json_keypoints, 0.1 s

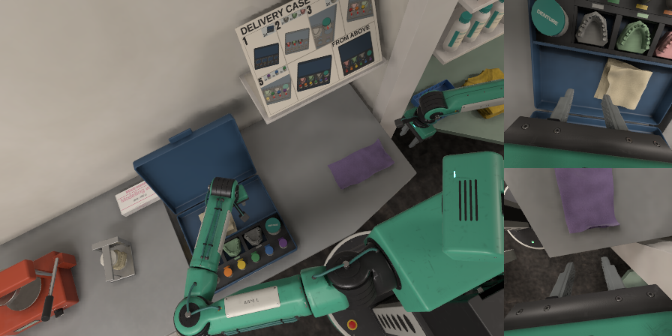R 417 -240 106, 0 14 -99, 100 0 0, 45. L 478 436 126, 3 0 -100, 0 100 0, 48. Base. Camera 55 383 1365, 39 -5 -92, -43 -89 -14
{"right": {"points": [416.6, -256.4, 224.5, 384.0, -239.5, 105.7, 449.2, -239.6, 105.7]}, "left": {"points": [474.8, 436.2, 245.8, 478.6, 470.0, 125.8, 478.4, 402.0, 125.9]}, "base": [0.0, 0.0, 0.000]}

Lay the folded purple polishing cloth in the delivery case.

{"right": {"points": [416.6, -256.6, 224.5, 384.0, -239.6, 105.7, 449.2, -239.7, 105.7]}, "left": {"points": [471.3, 390.2, 248.8, 475.0, 423.7, 128.7, 474.9, 355.7, 129.0]}, "base": [0.0, -0.2, 0.000]}
